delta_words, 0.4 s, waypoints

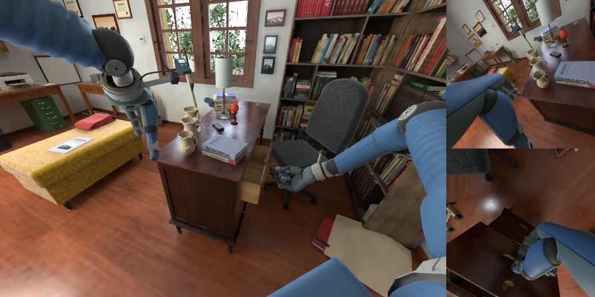R 298 646 757, -94 0 35, 0 100 0, 0, tips 38 63 198, 38 94 198, 10 56 122, -18 53 108. L -254 291 520, 0 100 0, 38 0 -92, 154, tips 26 17 196, 37 -167 198, 7 -168 200, -22 -169 194. Camera 731, 0 53 85, 100 0 0

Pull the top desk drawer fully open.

R right 106 down 2 near 40 tipaway 0t502513496i499491497m500499501r500500500 L right 0 tipaway 0
